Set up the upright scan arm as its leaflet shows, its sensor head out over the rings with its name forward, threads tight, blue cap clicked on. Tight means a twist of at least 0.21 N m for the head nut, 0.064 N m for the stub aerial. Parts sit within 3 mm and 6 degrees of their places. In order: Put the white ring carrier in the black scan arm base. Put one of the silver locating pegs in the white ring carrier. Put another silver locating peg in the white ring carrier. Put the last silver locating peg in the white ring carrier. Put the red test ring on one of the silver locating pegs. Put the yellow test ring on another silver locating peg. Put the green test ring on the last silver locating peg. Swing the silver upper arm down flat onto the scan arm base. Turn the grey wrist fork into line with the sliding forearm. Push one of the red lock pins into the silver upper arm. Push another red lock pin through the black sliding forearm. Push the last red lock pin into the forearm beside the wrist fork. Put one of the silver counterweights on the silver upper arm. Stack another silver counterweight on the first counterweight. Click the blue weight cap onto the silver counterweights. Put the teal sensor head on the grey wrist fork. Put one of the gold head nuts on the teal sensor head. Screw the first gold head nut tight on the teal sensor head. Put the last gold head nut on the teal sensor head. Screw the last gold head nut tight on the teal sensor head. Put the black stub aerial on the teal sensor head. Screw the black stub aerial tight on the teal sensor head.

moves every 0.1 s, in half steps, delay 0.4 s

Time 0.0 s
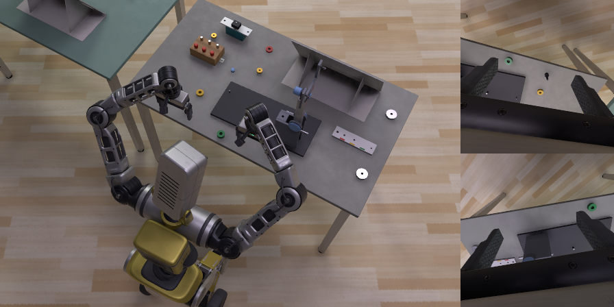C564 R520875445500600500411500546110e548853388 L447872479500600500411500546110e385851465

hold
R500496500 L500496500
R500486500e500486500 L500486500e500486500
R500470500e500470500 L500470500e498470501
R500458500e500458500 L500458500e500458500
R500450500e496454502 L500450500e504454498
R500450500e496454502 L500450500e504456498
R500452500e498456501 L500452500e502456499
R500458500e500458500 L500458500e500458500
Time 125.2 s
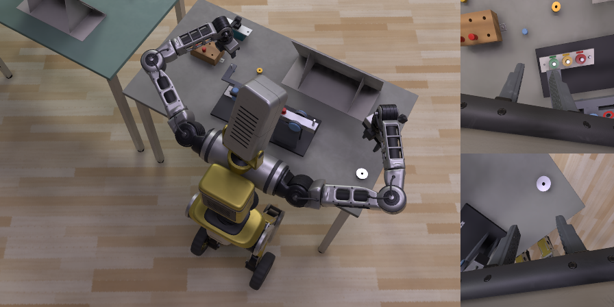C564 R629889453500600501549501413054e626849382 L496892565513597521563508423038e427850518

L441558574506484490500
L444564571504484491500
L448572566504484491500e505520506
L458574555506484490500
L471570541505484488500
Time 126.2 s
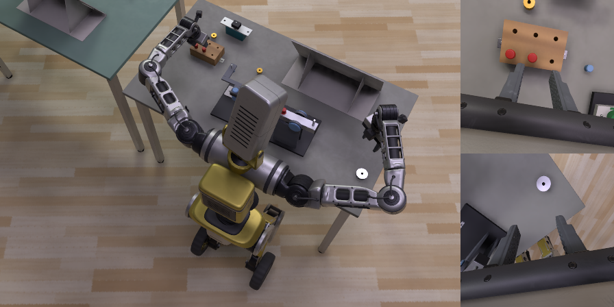C564 R629890453500600501549501413054e626849382 L465924602521591535584501446038e422865519

hold
L512512514
L521528528499500498500
L519548524
L509556513
L502550504
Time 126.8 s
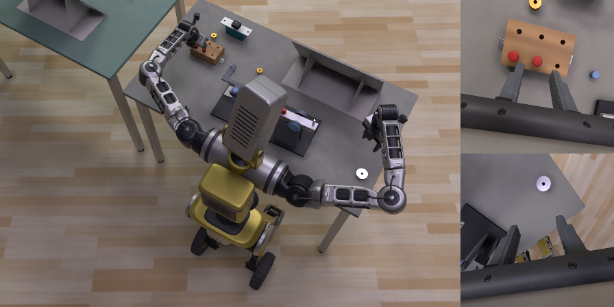C564 R629890453500600500549501413054e626849382 L464927603521591536586501448038e422866519

L500536500
L502518499
hold
L500500500
hold
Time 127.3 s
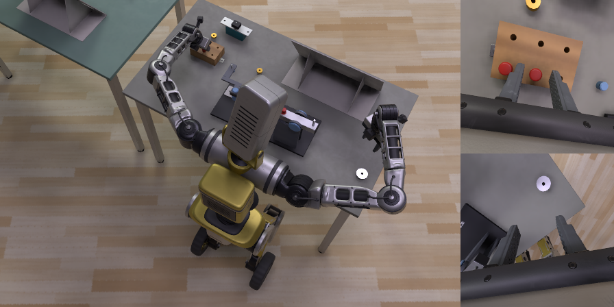C564 R629890453500600500549500413054e626849382 L468938608522591536586500448038e429871523

L500502500500502500462
hold
L500500500500500500500
hold
L500498500
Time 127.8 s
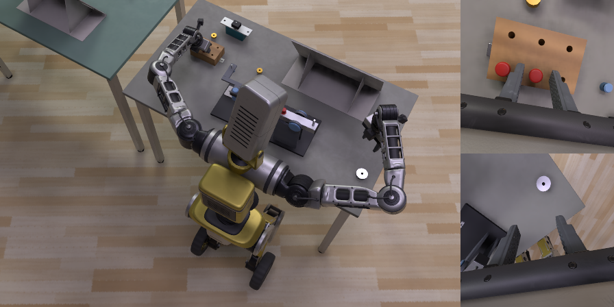C564 R629890453500600500549501413054e626849382 L468941608522591536586500448036e429872523

L500482500
L500462500
L500444500
L505436497498502501500
L527434487499510503500
L554436473497518504500e506466499
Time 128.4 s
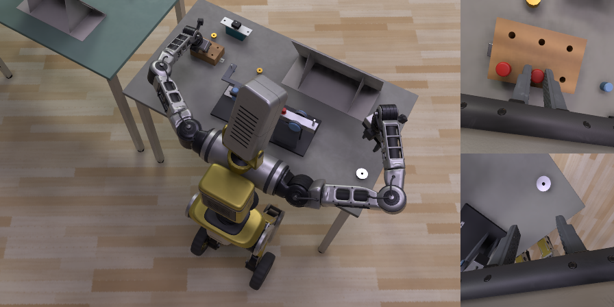C564 R629890453500600500549500413054e626849382 L468940608522591536585500448018e429872523

L568438462497522504500
L575440454496524502500
L576444446496526502500
L574446443496526502500
L571446440496524502500
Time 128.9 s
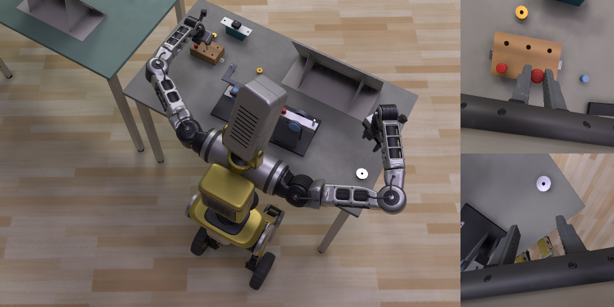C564 R629890453500600500549500413054e626850382 L473923605523591534582501442018e428865522

L567448437496524502500
L566448431498524501500
L564448428498524501500e510472497
L559450426498524501500e512468496
L556450423498524501500
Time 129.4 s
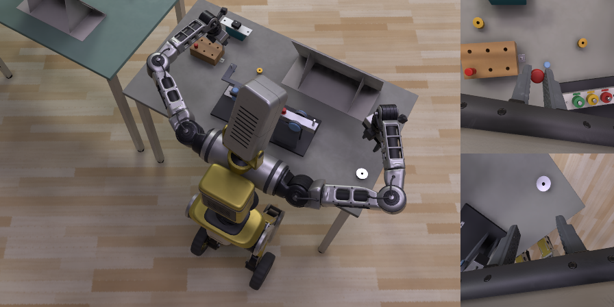C564 R629890453500600500549500413054e626850382 L493908591528593526566501425018e430858522

L554452420497526499500
L551452419497526499500
L547454414497524499500
L543456411499524498500
L538458410499524498500
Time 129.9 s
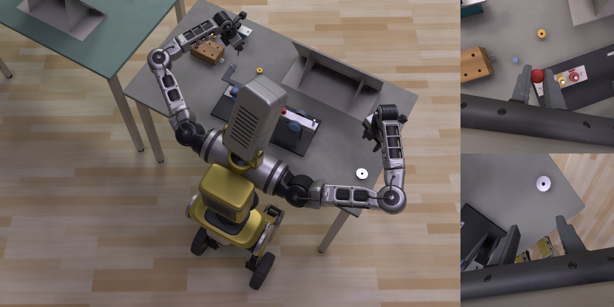C564 R629890453500600500549500413054e626850382 L510894571532593518548501412018e433851521

L536462406499524498500
L531464402499524498500e507474492
L526470400499526498500
L521478398498526496500
L515488396498524496500
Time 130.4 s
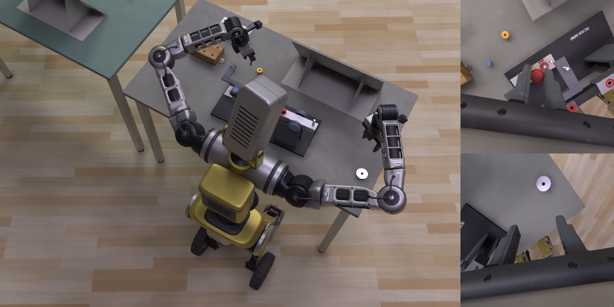C564 R629890453500600500549500413054e626850383 L522882548536593509527499404018e436846521

L509506397500524496500
L504526404500524496500
L500546433500524496500e492512502
L499554462500522496500e491518504
L499538485498514496500
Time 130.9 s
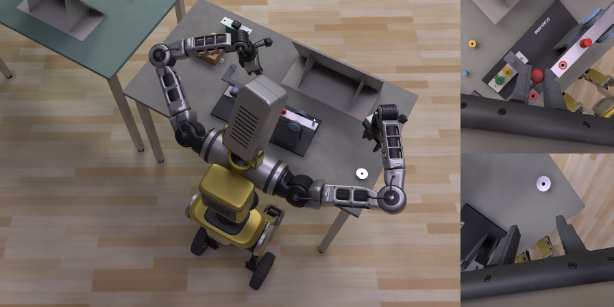C564 R629890453500600500549500413054e626850382 L529875521539592501504499400018e437841519

hold
L500502500
hold
L503502501
L521504501
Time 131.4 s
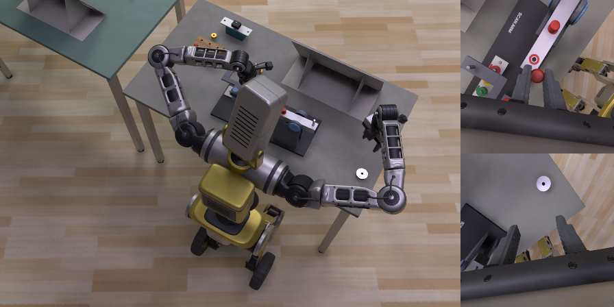C564 R629890453500600500549501413054e626850382 L530885505542591493485500401018e436844520

L537510502
L534516501
L518518500
L506516499502500499500
L502514499
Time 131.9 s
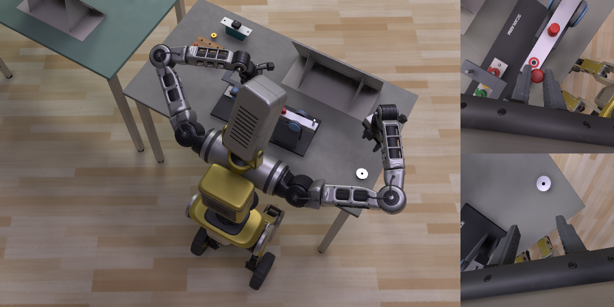C564 R629890453500600500549500413054e626850383 L532886505542591493485499401018e437844520

L500514500
L500514500
hold
hold
hold
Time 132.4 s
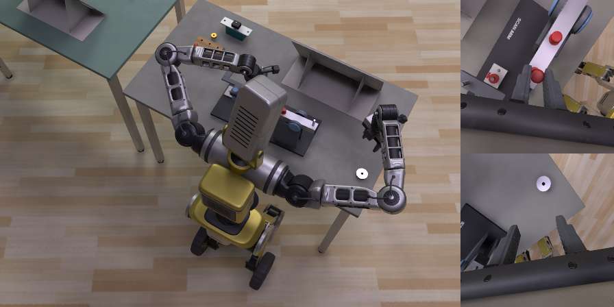C564 R629890453500600500549501413054e626850383 L536890506542591494485500401018e442844522

L500524500
L500544500
L498544501
L500532500
L500518500
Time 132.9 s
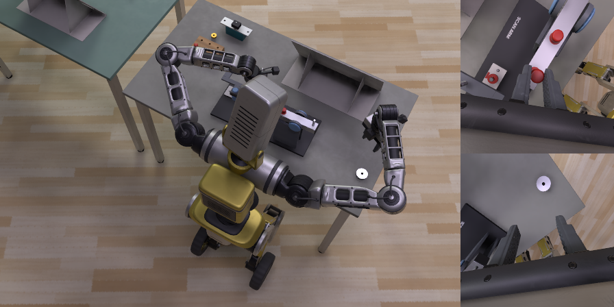C564 R629890453500600500549501413054e626850382 L536892505542591494485500401018e442845522

hold
hold
L500500500500500500520
hold
hold
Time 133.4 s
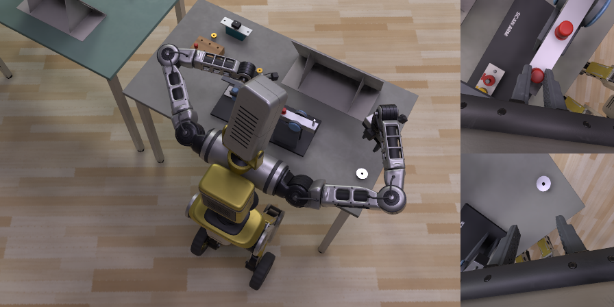C564 R629890453500600500549501413054e626850382 L536901506542591494485500401018e442848524

hold
L500496500
L500478500
L496456504500498500500e497480490
L479446529500486504500e479478486
L457448557497474508500e464486482
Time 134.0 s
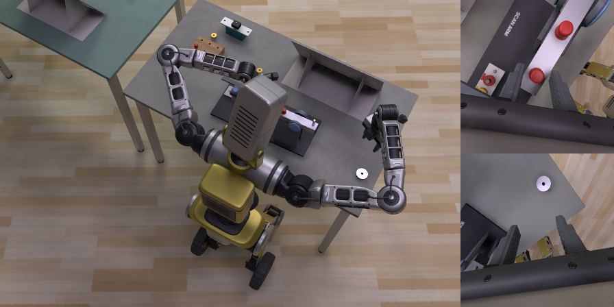C564 R629890453500600500549501413054e626850382 L536901506542591494485500401038e442848524

L443460578497468508500
L436472586497466508500
L431484590499466507500
L430492593499466507500
L430500593501466506500e461514484
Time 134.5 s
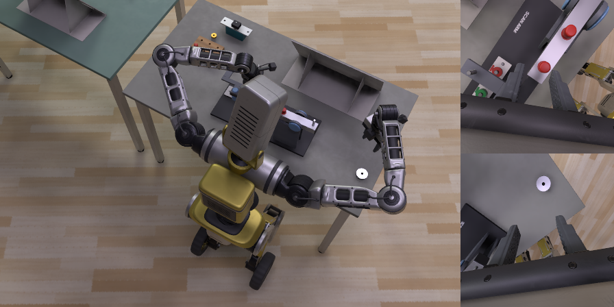C564 R629890453500600500549501413054e626850382 L531890511540592497495499400038e438845521

L432506592501466506500
L431512590500466504500
L431518590502466504500
L431524590502464504500
L433528589502464504500
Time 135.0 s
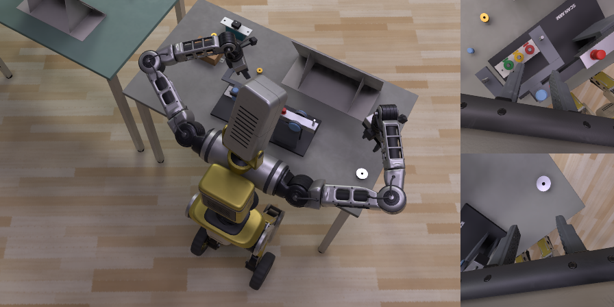C564 R629890453500600500549501413054e626850382 L513886535534594507526498403038e425849517

L433532589504466503500e486512494
L434534587505466502500
L436538586504466500500
L437544585504466500500
L438550582504466500500
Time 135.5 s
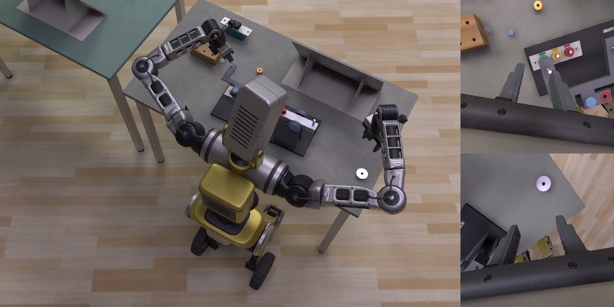C564 R629890453500600501549501413054e626850382 L494891559527595517555499417038e419855514

L437552580505466497500
L439556580505466497500
L443560578505466497500
L446564576507466496500e518512513
L450566570509466496500e521512516
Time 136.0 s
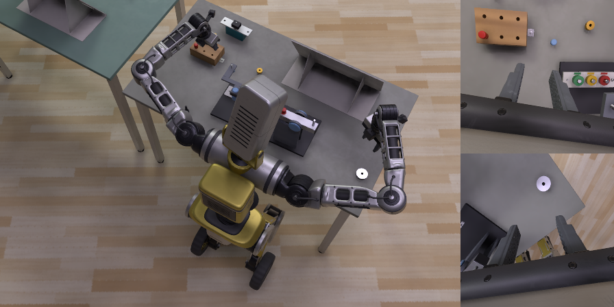C564 R629890453500600500549501413054e626849382 L477902582519594527578502438038e417859514

L458564559509466496500
L470558544509468496500
L485534523505480497500
hold
L503500501502500499500
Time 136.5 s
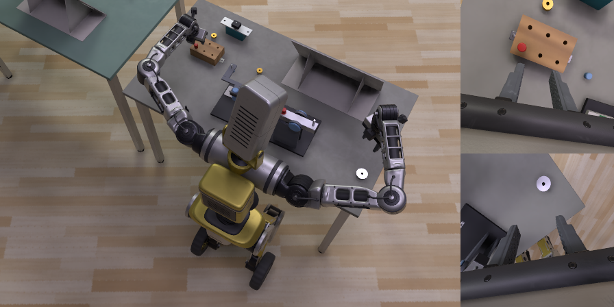C564 R629890453500600500549501413054e626850382 L461919602512592537594501466038e421863518

hold
hold
L504514518
L510528533
L510546529
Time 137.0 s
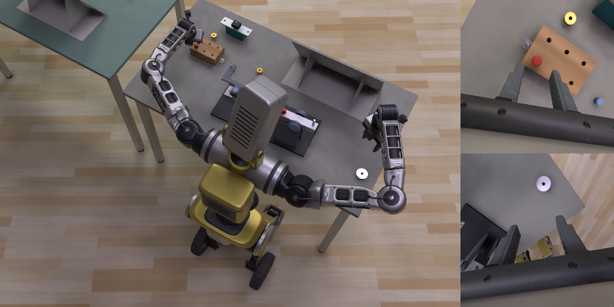C564 R629890453500600501549501413054e626850382 L456927608508591542598500480038e424865520

L504556516
L498552505500500500500
L501538502
L502518499
hold
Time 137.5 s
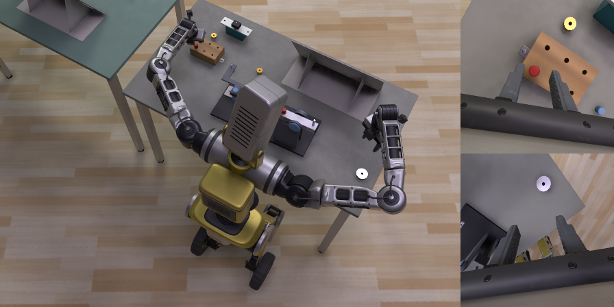C564 R629890453500600500549500413054e626850383 L458933613508591542598500480038e430868523

hold
hold
L500500500500500500462
hold
hold
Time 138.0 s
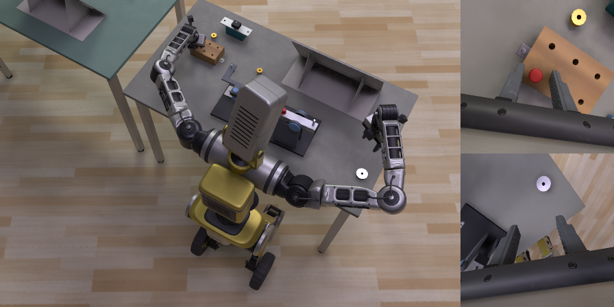C564 R629890453500600500549501413054e626850383 L458941613508591541598500480038e432872524

hold
L500498500
L500482500
L500462500
L500446500
L501436497500502500500
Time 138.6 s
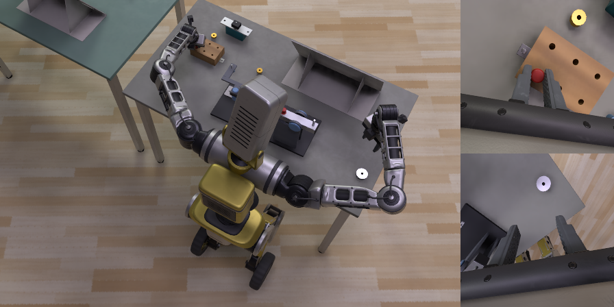C564 R629890453500600500549501413054e626850383 L458941614508591542598500480018e432872524

L510426484496514502500
L517420467493528504500
L527422446492536506500
L532430430492538506500e463472476
L539438420493536504500e462474474
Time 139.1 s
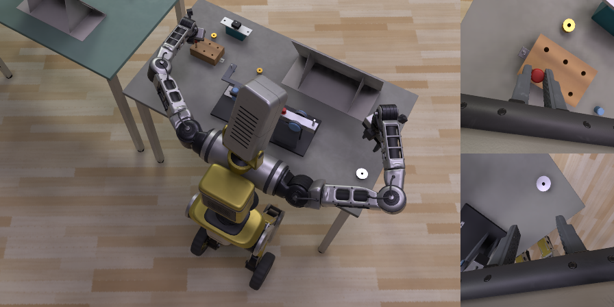C564 R629890453500600500549500413054e626850383 L458928613509591541598500478018e430868523

L541444417492536502500
L543448416494538501500
L544452413495538503500
L545454411495538503500
L547454410496538500500
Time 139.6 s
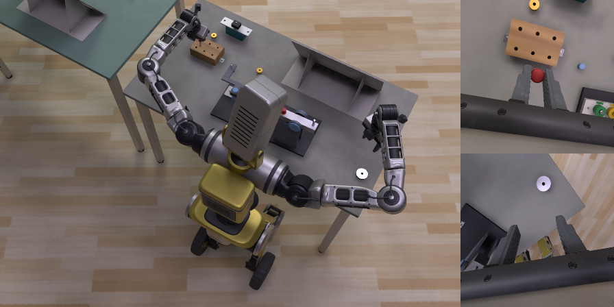C564 R629890453500600500549500413054e626849382 L466909596517593532586502449018e421860518

L547456410495538498500
L544460409495538498500
L546462408496538497500
L547462407498538496500e496486493
L547464407498538496500
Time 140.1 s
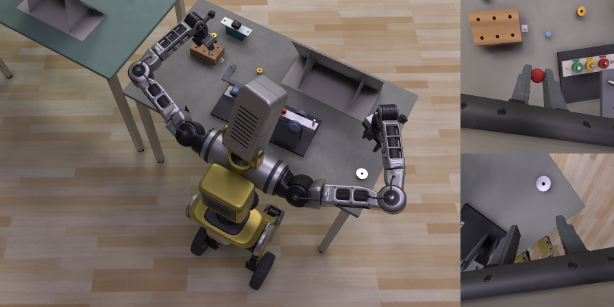C564 R629890453500600500549500413054e626849382 L478896573524595521563501422018e415859512

L547466405498538496500
L548470404497538495500
L548474404499538494500
L549480402499538494500
L547490405500538491500
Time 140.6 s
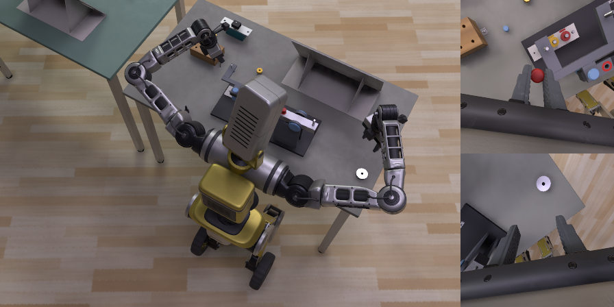C564 R629890453500600500549501413054e626850382 L490886549532594510532499405018e413856510

L538512423500538491500
L527530446500534491500
L515524472499522494500
L506508490
Le498494496
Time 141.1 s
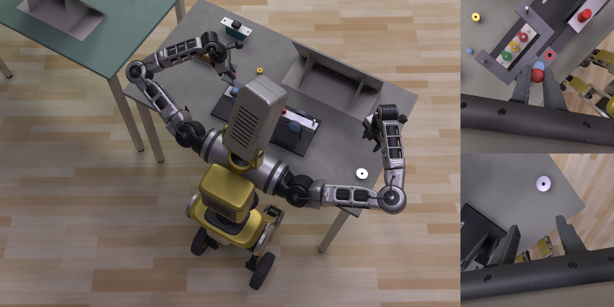C564 R629890453500600500549501413054e626849382 L503881524539592499498500400018e415854511

hold
hold
L519506502
L536510500
L533516499
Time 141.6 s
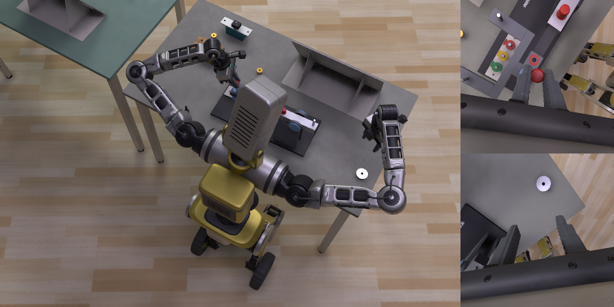C564 R629890453500600500549501413054e626850382 L506885519542591494485500401018e414855511

L518518500
L505518502
L501516502
L500514500
L499512498
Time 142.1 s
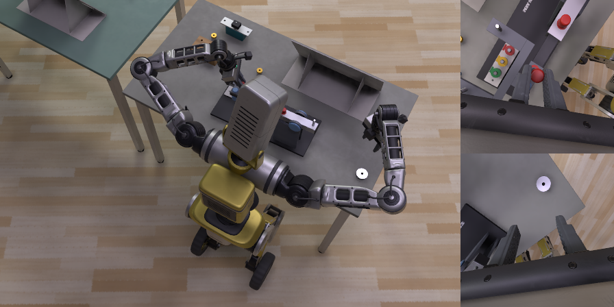C564 R629890453500600500549501413054e626850383 L511887519541591493485500401018e418853513

L499514498500500500500
hold
hold
L500500500
L498488501
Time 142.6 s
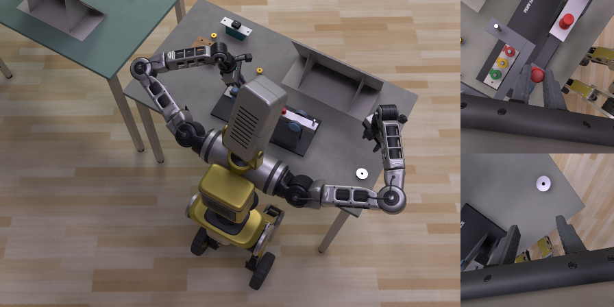C564 R629890453500600501549501413054e626850383 L512890519542590494485501401018e418854514

L486476503
L472474503
L469482504
L473492504
L484498504
